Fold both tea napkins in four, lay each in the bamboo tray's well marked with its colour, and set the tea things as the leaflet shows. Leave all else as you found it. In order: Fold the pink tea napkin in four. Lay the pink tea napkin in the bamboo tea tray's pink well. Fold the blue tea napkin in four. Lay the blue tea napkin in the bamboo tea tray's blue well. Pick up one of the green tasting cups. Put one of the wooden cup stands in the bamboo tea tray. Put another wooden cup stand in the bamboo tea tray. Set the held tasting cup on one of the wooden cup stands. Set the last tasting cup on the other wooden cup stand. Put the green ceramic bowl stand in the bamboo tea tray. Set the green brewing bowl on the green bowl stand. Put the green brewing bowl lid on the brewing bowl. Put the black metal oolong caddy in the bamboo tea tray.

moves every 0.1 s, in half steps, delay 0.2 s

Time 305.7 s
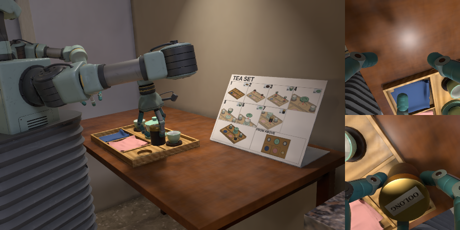C514 R477587529513599500449507415050t500469647i530517647m472517646e502517467 L395573634514598510565483574075t500545646i539477646m461477646e317505620

R457514515
R473510508
hold
hold
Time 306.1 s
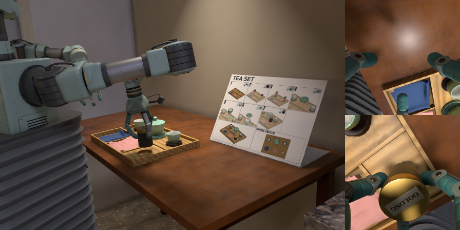C514 R466589534513599500449507415050t500469647i530517647m472517646e502517480 L395573634514598510565483574075t500545646i539477646m461477646e317505620

hold
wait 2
R500498498
R502498498
hold
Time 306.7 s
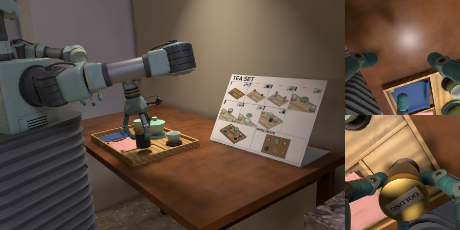C514 R465590534513599501449507415050t500469647i530517647m472517646e502518482 L395573634514598510565483574075t500545646i539477646m461477646e317505620

R500498498
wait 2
R496504498
R494512496
R494520496
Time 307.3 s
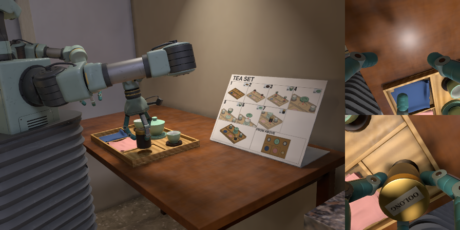C514 R465590534513599501449507415050t500469647i530517647m472517646e502518481 L395573634514598510565483574075t500545646i539477646m461477646e317505620

R494522496
R496520496
R496516498
R498510498
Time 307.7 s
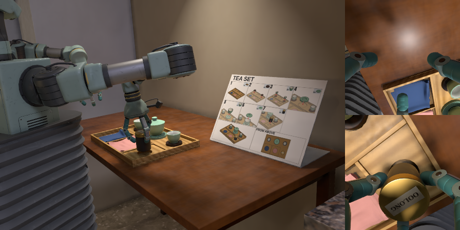C514 R465593534513599501449507415050t500469647i530517647m472517646e502520482 L395573634514598510565483574075t500545646i539477646m461477646e317505620

R498506498
R498502498
hold
hold
